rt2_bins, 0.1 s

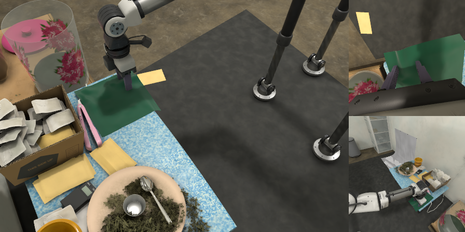R 681 -290 15, 0 1 -100, 0 100 1, 46. Camera 902 362 737, -31 -50 -81, -85 53 -1

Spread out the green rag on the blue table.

0 128 128 127 128 127 128 137
